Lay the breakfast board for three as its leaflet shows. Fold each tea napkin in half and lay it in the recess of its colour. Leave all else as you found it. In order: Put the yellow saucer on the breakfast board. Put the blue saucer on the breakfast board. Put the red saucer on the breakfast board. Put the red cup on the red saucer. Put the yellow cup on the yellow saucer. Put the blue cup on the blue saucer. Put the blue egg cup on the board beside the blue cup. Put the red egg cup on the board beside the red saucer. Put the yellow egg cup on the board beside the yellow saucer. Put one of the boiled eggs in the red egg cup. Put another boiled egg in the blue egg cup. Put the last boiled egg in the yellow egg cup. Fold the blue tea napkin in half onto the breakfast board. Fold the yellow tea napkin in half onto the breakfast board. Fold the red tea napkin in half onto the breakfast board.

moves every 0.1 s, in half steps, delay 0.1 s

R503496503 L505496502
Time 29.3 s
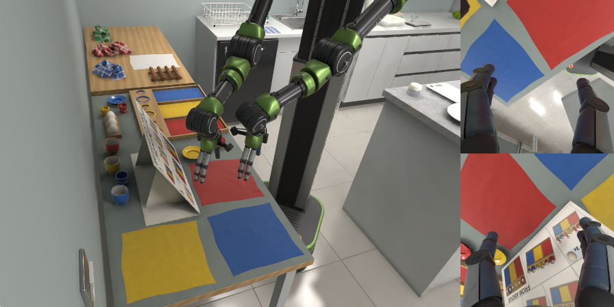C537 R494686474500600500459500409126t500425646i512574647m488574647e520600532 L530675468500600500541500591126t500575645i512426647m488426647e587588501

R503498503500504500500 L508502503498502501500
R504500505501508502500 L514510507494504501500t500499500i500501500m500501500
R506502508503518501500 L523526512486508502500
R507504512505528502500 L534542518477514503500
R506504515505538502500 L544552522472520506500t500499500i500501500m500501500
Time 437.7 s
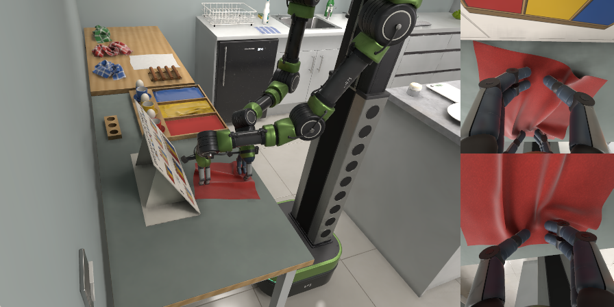C537 R530718504501600500472500596024t500480645i512521646m488520646e574649590 L487718493501600500473500596021t500519645i512480646m488482646e575640485

Rt500489501i500512502m500507501 Lt500508501i500490501m500490501
Rm500507501 Lt500508501i500489501m500490501
Rt500491501m500507501 Lm500491501
Lt500507501m500493501
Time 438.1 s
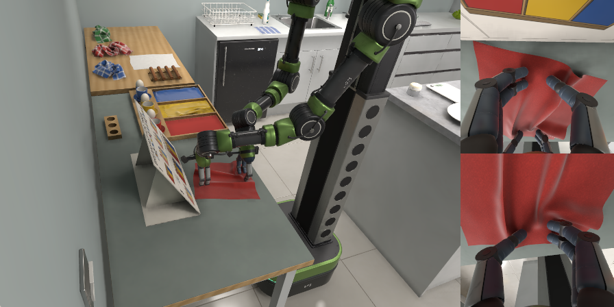C537 R530718503501600500472500596035t500473646i512525647m488524647e574649590 L487718493501600500473500596031t500524645i512475646m488476646e575640485

Rt500492501i500512501m500508501 Lt500511501i500490501m500490501
Ri500512501m500508501 Lt500511501m500490501
Rt500489500i500516500m500512500 Lt500515500i500487501m500487501
Rm500511500 Lt500515500m500488500
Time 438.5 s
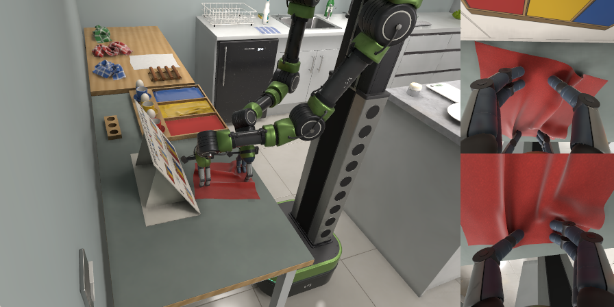C537 R530718503500600500472500596043t500469646i512530647m488528647e574649590 L487718492501600500473500596039t500527645i512470646m488471646e575640485

Lt500513500
Rt500498500i500505500m500503500 Lt500504500i500495500m500496500
Rt500513498i500493499m500493499 Lt500487498i500506499m500509499
Rt500523495i500484498m500484498 Lt500476495i500514497m500519497
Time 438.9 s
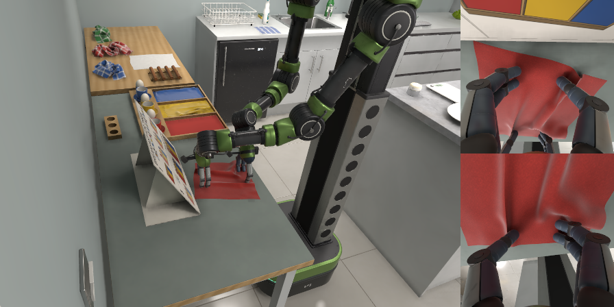C537 R530718503501600500472500596055t500462646i512536646m488533646e573649590 L487718493501600500473500596058t500540645i512467646m488463646e575640485

Rt500529491i500478496m500479495 Lt500469492i500520496m500525495
Rt500520494m500481496 Lt500479494
Rt500508498i500489498m500491498 Lt500491497i500508498m500510498
Rt500492504i500504502m500506502 Lt500508503i500495502m500495502
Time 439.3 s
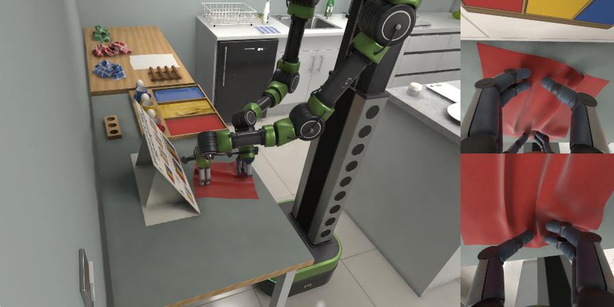C537 R530719504501600501472500596008t500490638i512517643m488514642e574649590 L487719493501600500473500596008t500510638i512485642m488486642e575640485

Rt500479506i500515503m500517504 Lt500521507i500484504m500483504
Rt500477506i500518504m500519504 Lt500523507i500482504m500481504
Ri500517503m500517503 Lt500516504i500483503m500484503
Rt500490502i500514502m500514502 Lt500510502i500486502m500488502
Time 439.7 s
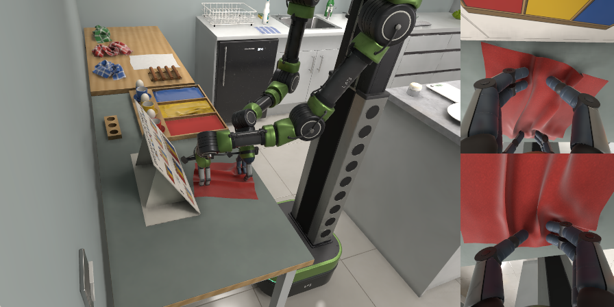C537 R530718503501600500472500596037t500471645i512526645m488526645e574649590 L487718493501600500473500596038t500528645i512473645m488472646e575640485

Rt500493501i500512502m500512502 Lt500508501i500489501m500491501
Rt500492501i500511502m500511502 Lt500507501i500490501m500492501
Rt500492500m500510501 Lt500507500m500493501
Ri500508501m500509501
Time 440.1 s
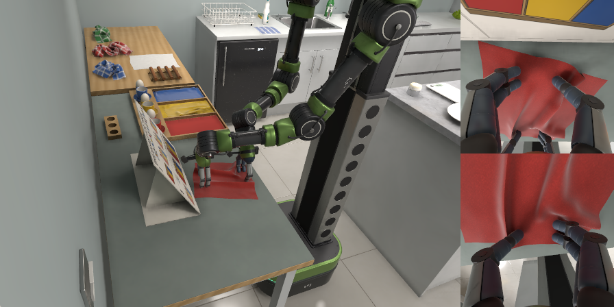C537 R530718503501600500472500596051t500466646i512534647m488533647e574649590 L487718493501600500473500596052t500534646i512464646m488466646e575640485

Rt500494500i500511500m500511500 Lt500507500i500493501m500492501
Rt500499500 Lt500504500
Rt500501500 Lt500500501
Rt500501500i500504500m500504500 L504506498t500499500i500497500m500497500
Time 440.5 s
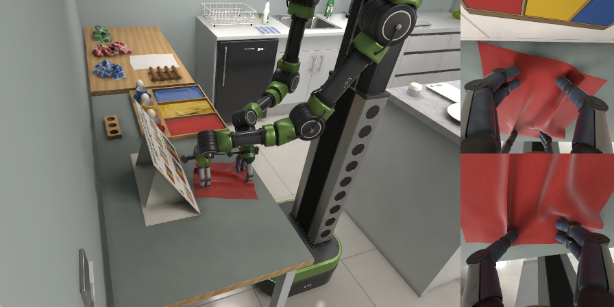C537 R530718503501600500472500596060t500461645i512538646m488539646e573649590 L487718493501600500473500596060t500540645i512463647m488464647e575640485

Rt500505500i500496500m500495500 Lt500495500i500503500m500503500
Rt500510498i500491499m500490499 Lt500491498i500507499m500508499
Rt500513498i500489499m500488499 Lt500489498i500509499m500509499
Rt500509498m500489499
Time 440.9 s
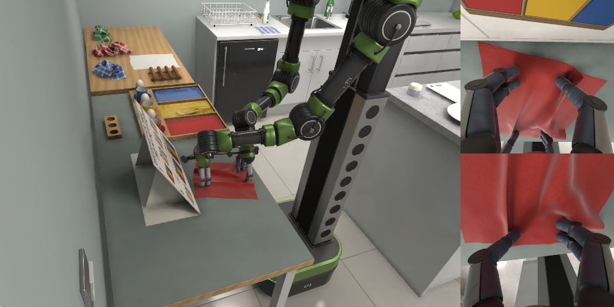C537 R530718504500600501472499596051t500468644i512535646m488537646e574649590 L487718492501600500473501596052t500534645i512465646m488466646e575640485

Rt500503500i500492500m500491500 Lt500497500
Li500504500
Rt500489502i500505501m500504501 Lt500501501m500506500
Ri500506501m500505501 Lt500502501
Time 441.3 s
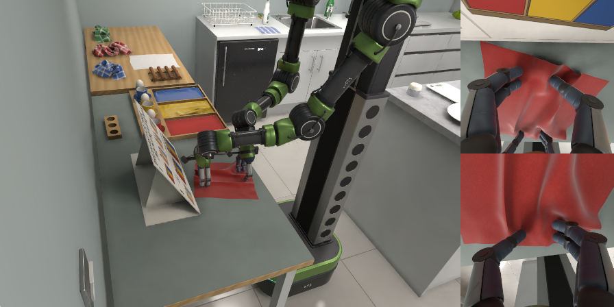C537 R530718504501600501472499596041t500473644i512531646m488532646e574649590 L487718492501600499473501596044t500529644i512469646m488468646e575640485

Ri500507501m500506501 Li500502501
Rt500493501i500506501 Lm500503500
Ri500506501
Rt500495501m500504501 Li500502500
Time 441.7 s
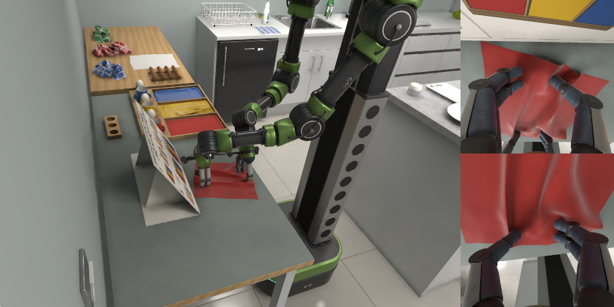C537 R530718503501600501472500596054t500464645i512535646m488535646e573649590 L487718492501600500473501596043t500530645i512469646m488472646e575640485

Ri500506501
Rm500504501
R502500504 L503500503
R502492504t500497500m500505501 L503490503
R501474502i500506500 L503470503t500501500
R502450499t500501500i500503500m500503500 L503446503t500501500
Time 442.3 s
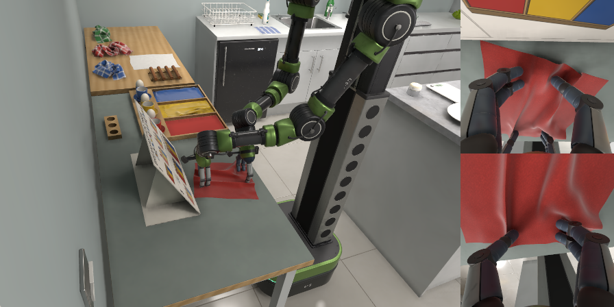C537 R530717504501600501472500596062t500460646i512540647m488539648e574649590 L487717493501600500473500596043t500531645i512470646m488472646e576641485

R502432499i500498499m500498499 L506428504t500506500i500494500m500492500
R504424500t500503499i500496499m500497499 L511424504
R503436501i500496500 L510438502
R502460499t500501500m500498500 L507462501
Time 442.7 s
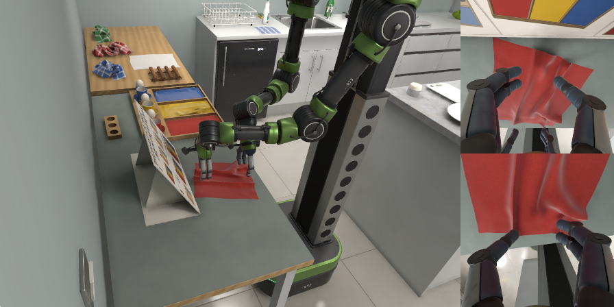C537 R530706503501600500472500596057t500463645i512537646m488537647e574649591 L488705493500600500473500596054t500536645i512466646m488465646e579642486

L503484501
hold
hold
hold
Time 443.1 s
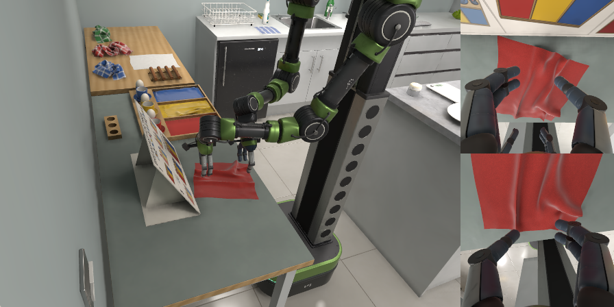C537 R530704503501600500472500596056t500463646i512536647m488536647e574649591 L489703493501600500473500596055t500537645i512465646m488464646e579642486

hold
hold
hold
R502500499
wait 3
Rt500499500i500501500m500501500
Rt500488501i500512501m500512501
Rt500468498i500533498m500533498
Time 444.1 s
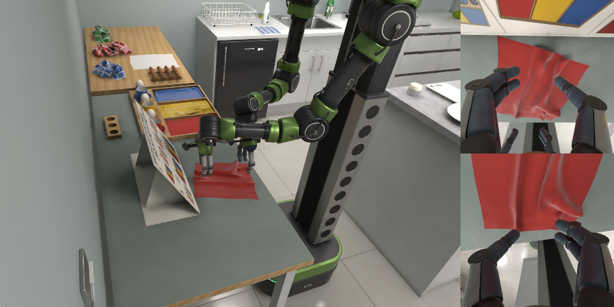C537 R530704503501600500472500596061t500460646i512539647m488538647e574649591 L489704493501600500473500596055t500537645i512465646m488464646e579642486

Rt500449489i500550490m500551490
Rt500447481i500548485m500549485
Rt500464482i500533484m500534484
Ri500520488m500519488
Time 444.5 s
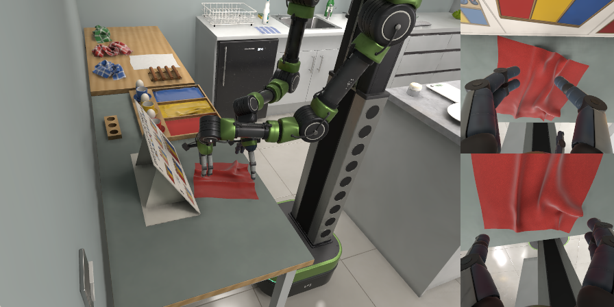C537 R530704503501600500472500596126t500407635i512588638m488589638e574649591 L489704493501600500473500596055t500537645i512465646m488464646e579642486

Ri500510493
hold
Rt500505503i500494503m500494503 Lt500502500i500497500m500498500
R502502499500502500500t500513509i500487508m500487508 L503502501500502500500
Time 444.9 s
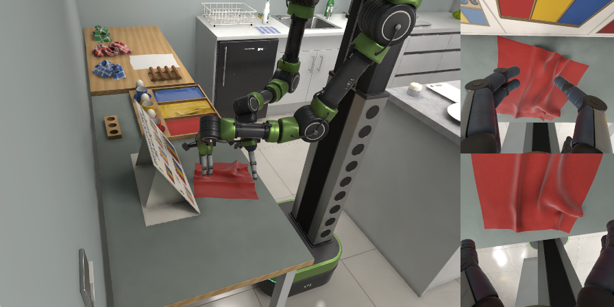C537 R530704503501600500472500596126t500399628i512600630m488600630e574649591 L489704493501600500473500596056t500537645i512464646m488464646e579642486

R504506498500504500500t500513509i500487508m500487508 L503506503500506500500t500505500i500495500m500495500
R506512498500508500500t500512509i500488508m500488508 L502512506500510500500t500507500i500493500m500493500
R507518497500512500500t500512509i500489508m500488508 L504516509500514500500t500505500i500495500m500495500
R509522496501516502500t500512508i500488508m500488508 L505520511500518500500t500510500i500490500m500490500
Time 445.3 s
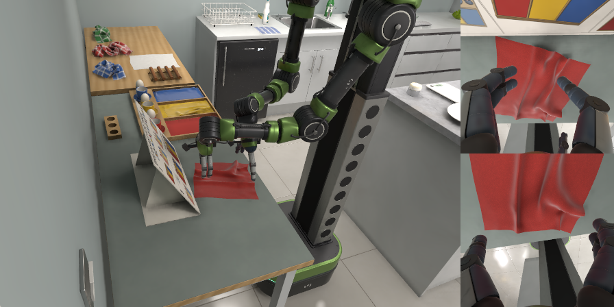C537 R531705503501600501475500597126t500414639i512585640m488585640e574649591 L489705494501600500477500597068t500543645i512458646m488458646e578642486

R510524493501516502500t500504502i500494503m500495503 L506522513498518501500t500504500i500496500m500496500
R510524493500516500500t500511504i500492503m500493503 L506524513498518501500t500511500i500489500m500489500
R510522493500514500500t500505502i500495502m500496502 L506522513498516501500t500504500i500496500m500496500
R508518494500512500500t500508503i500496502m500495502 L504518509500514500500t500509500i500490500m500490500
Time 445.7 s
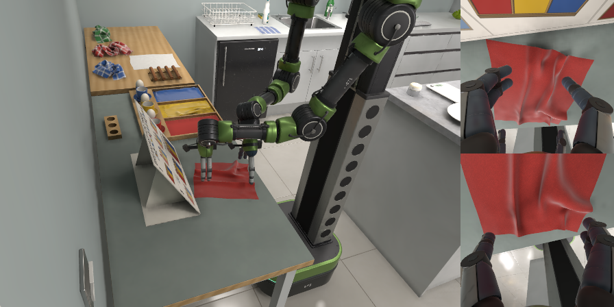C537 R532709502501600501484499599126t500425645i512576645m488576645e575649592 L489709496501600499487501599087t500553645i512449647m488449646e577641486

R507512495t500500501i500498502m500498502 L503512507500510500500
R503506497500506500500m500499501 Li500495500
Lm500498500
L503500501
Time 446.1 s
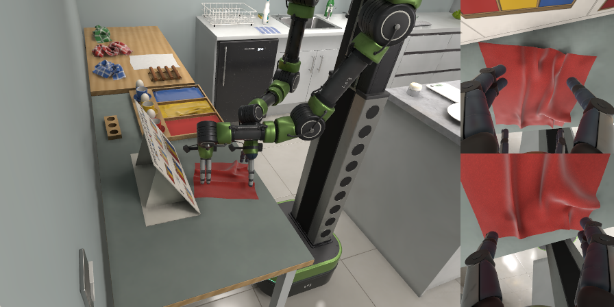C537 R532711501501600501488499599126t500425646i512574646m488574646e575649592 L490711496501600499492501600098t500558645i512443647m488443646e576641487

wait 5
L502498499
hold
hold
hold
R503502501t500497498i500504498m500503498 L500502500
R503506501i500503498 L500506500
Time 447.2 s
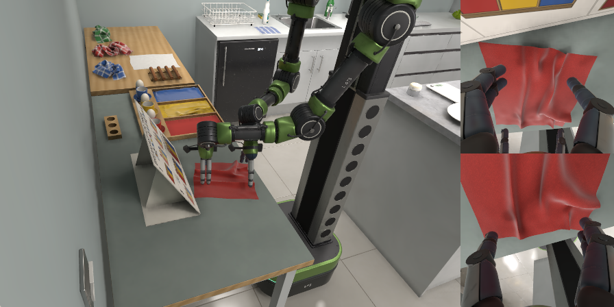C537 R532711501501600501488499599126t500424645i512574646m488575646e575649591 L490711496501600499492501600098t500558645i512443647m488443646e576641487

R503512501m500502499 L501514502
R502518499 L503520501
R502522499 L503524503
R502524499 L501524502
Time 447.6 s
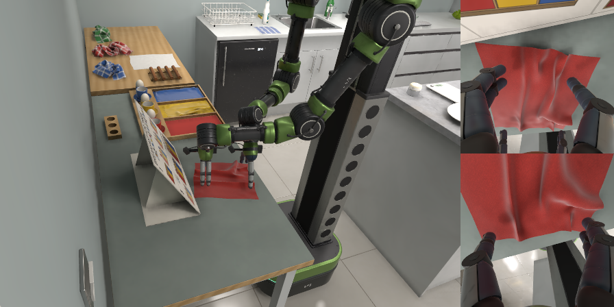C537 R532714501501600501488499599126t500422644i512577645m488577645e575649591 L490714496501600499492501600098t500558645i512443647m488443646e575641487

R502522499 L501520502
R500518500 L501516502
R500514500 L503512501
R501512502 L503510501
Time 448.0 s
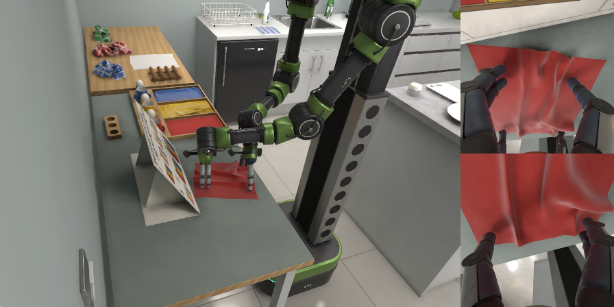C537 R532717501501600501488499599126t500422644i512577645m488577645e574649591 L489717496501600499492501600098t500558645i512443647m488443646e574640487

R501508502 L503508501
R501504502
R501502502 L502502499
Lt500501500
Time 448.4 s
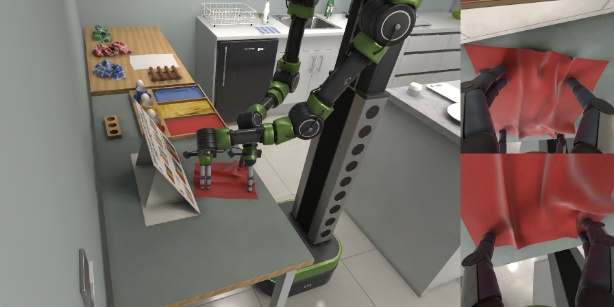C537 R532718501501600501488499599126t500422644i512577645m488577645e574649591 L490718496501600499492501600098t500558645i512443647m488443646e574640486

hold
Li500499500
Ri500501500m500499500
Rt500504502i500498501m500496502
Rt500503501m500497501
R501504502t500502501i500499500m500499500
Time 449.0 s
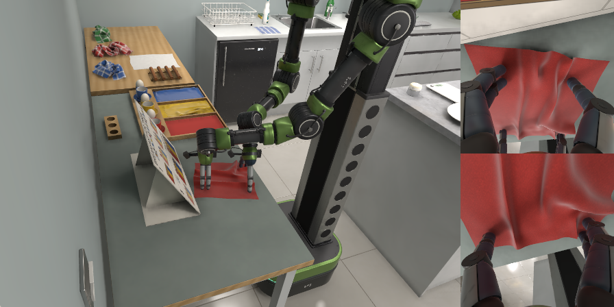C537 R532718501501600501488499599126t500423644i512576645m488575646e574649591 L490718496501600499492501600098t500558645i512443646m488443646e574640486

R501506502t500499500i500502499m500502499 Li500498500
R501508502m500503499
R501508502503498501500t500497498i500503498m500505498 Lt500503500i500496500m500498500
R502508504t500496498i500503499 L501504497500498500500
R501508506503496501500t500495497i500505498m500505497 L500504496500496500500t500505500i500494500m500497500
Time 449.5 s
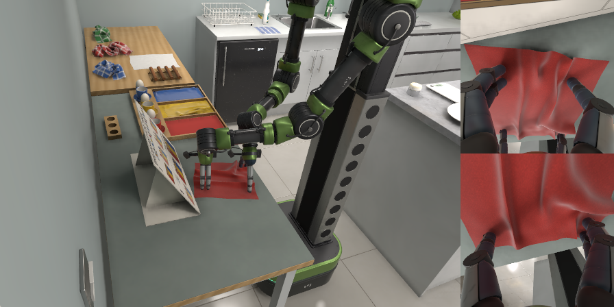C537 R532719501501600500488500599126t500421643i512578644m488578644e574649591 L490718497501600499492501600100t500559645i512442647m488442646e574640486

R501508508502494499500t500495497m500504497 L501502493500494500500t500505500
R501508508t500494496i500502498m500505496 L502502490500492500500t500506500i500492500m500497500
R501508508503494501500i500502498 L502502490500492500500i500493499
R501506508503494501500t500496497i500503497m500503498 L501502491500492500500t500505500i500493499m500496500
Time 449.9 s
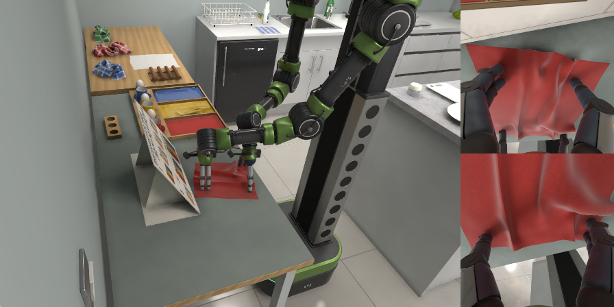C537 R532719502501600501485499599126t500416640i512581642m488583641e574649591 L489718496501600499489501599110t500565645i512437647m488439647e574640486

R501506508502494499500i500503498m500501500 L501502493499492498500t500503500m500497500
R504506509502494499500t500497498i500504497 L501502493499492498500t500503500m500495500
R504504509502494499500t500501501i500501500 L501502493500492500500i500501500m500495500
R502504510500492500500t500506504i500497502m500497501 L501502493500492500500t500502500i500501501m500494500
